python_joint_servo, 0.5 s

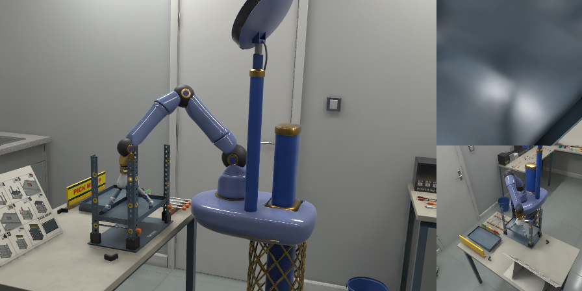R joints -8 37 36 105 -27 48 55, 421 263 102, -4 -1 -100, 100 4 -4, 142, tips 0 -97 131, 95 55 130, -94 54 131. Torso joints 590. Base. Camera -501 1840 738, 32 -93 -20, -94 -33 3
arm.servo_j([-0.138, 0.646, 0.630, 1.841, -0.470, 0.843, 0.966])
arm.gripper.move(0.142)
arm.move_thumb(0.000, -0.097, 0.131)
arm.move_index(0.095, 0.055, 0.130)
arm.move_middle(-0.094, 0.054, 0.131)
torso.move(0.590)
base.move(0.000, 0.000, 0.000)

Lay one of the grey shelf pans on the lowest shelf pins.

arm.servo_j([-0.149, 0.669, 0.611, 1.851, -0.485, 0.809, 0.976])
arm.move_thumb(0.000, -0.133, 0.096)
arm.move_index(0.098, 0.071, 0.112)
arm.move_middle(-0.098, 0.071, 0.111)
